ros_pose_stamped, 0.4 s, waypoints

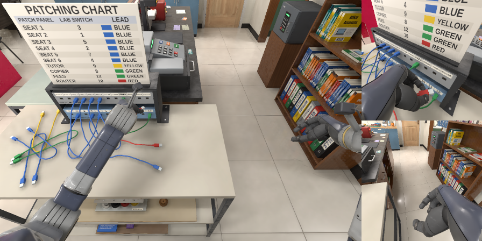R 458 -372 1058, 28 45 -85, 85 -53 0, 15, tips 15 25 124, 15 68 125, 6 43 74, -10 40 66, -22 39 59. L 634 172 998, 55 -38 -74, -58 -81 -2, 1, tips 16 -36 125, 16 -59 126, 6 -45 62, -10 -43 56, -22 -42 51. Base. Head 0 47. Camera 113 -1 1494, 68 0 -73, 0 -100 0
right_pose: {position: {x: 0.4583, y: -0.3717, z: 1.0581}, orientation: {x: -0.841, y: -0.464, z: -0.243, w: 0.134}}
right_gripper: {position: 0.0151}
right_thumb: {thumb_x: 0.0154, thumb_y: 0.0254, thumb_z: 0.1244}
right_index: {index_x: 0.0153, index_y: 0.0679, index_z: 0.1255}
right_middle: {middle_x: 0.0061, middle_y: 0.0430, middle_z: 0.0739}
right_ring: {ring_x: -0.0098, ring_y: 0.0402, ring_z: 0.0658}
right_little: {little_x: -0.0215, little_y: 0.0391, little_z: 0.0592}
left_pose: {position: {x: 0.6340, y: 0.1724, z: 0.9976}, orientation: {x: 0.888, y: -0.288, z: 0.343, w: 0.101}}
left_gripper: {position: 0.0015}
left_thumb: {thumb_x: 0.0157, thumb_y: -0.0358, thumb_z: 0.1246}
left_index: {index_x: 0.0155, index_y: -0.0594, index_z: 0.1257}
left_middle: {middle_x: 0.0063, middle_y: -0.0450, middle_z: 0.0625}
left_ring: {ring_x: -0.0099, ring_y: -0.0431, ring_z: 0.0557}
left_little: {little_x: -0.0217, little_y: -0.0420, little_z: 0.0510}
base: {forward: 0.0000, left: 0.0000, turn_left: 0.000}
head: {pan: -0.001, tilt: 0.820}

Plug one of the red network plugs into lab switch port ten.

right_pose: {position: {x: 0.4582, y: -0.3714, z: 1.0583}, orientation: {x: -0.841, y: -0.464, z: -0.243, w: 0.134}}
right_thumb: {thumb_x: 0.0155, thumb_y: 0.0253, thumb_z: 0.1244}
right_index: {index_x: 0.0151, index_y: 0.0672, index_z: 0.1251}
right_middle: {middle_x: 0.0061, middle_y: 0.0431, middle_z: 0.0740}
right_ring: {ring_x: -0.0098, ring_y: 0.0401, ring_z: 0.0658}
right_little: {little_x: -0.0213, little_y: 0.0392, little_z: 0.0592}
left_pose: {position: {x: 0.6348, y: 0.2036, z: 1.0158}, orientation: {x: 0.924, y: -0.152, z: 0.348, w: 0.045}}
left_gripper: {position: 0.0000}
left_thumb: {thumb_x: 0.0179, thumb_y: -0.0543, thumb_z: 0.1178}
left_index: {index_x: 0.0188, index_y: -0.0409, index_z: 0.1182}
left_middle: {middle_x: 0.0063, middle_y: -0.0451, middle_z: 0.0625}
left_ring: {ring_x: -0.0101, ring_y: -0.0434, ring_z: 0.0555}
left_little: {little_x: -0.0213, little_y: -0.0418, little_z: 0.0512}
base: {forward: 0.0000, left: -0.0001, turn_left: -0.001}
head: {pan: -0.004, tilt: 0.819}
